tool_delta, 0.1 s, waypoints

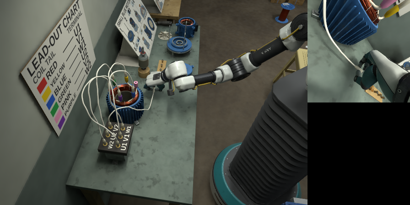R -3 886 823, 0 96 28, -99 -4 12, 2, tips 17 34 106, 18 57 108, 6 44 68, -10 42 60, -21 40 55. Base. Camera 911, 0 77 64, 100 0 0

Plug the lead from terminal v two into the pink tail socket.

R500500496500500499498t501504497i501495497m500500499r500499500l500501499 B500500500
